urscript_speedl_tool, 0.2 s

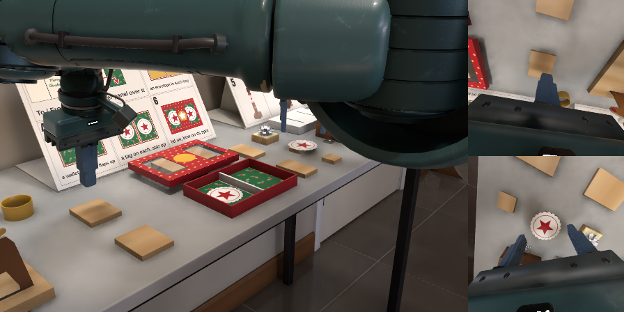R 157 344 1036, -1 100 0, -99 -1 11, 78. L -241 319 708, -9 99 9, -69 0 -72, 0. Base. Camera 398, 0 37 93, 100 1 0

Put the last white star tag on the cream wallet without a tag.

speedl(in_tool([-0.001, -0.006, 0.045, 0.00, 0.00, 0.00]), a=5) # right
rq_move(73) # right
speedl(in_tool([0.000, 0.000, 0.000, 0.00, 0.00, 0.00]), a=5) # left
rq_move(255) # left
set_base([0.000, 0.000, 0.00])
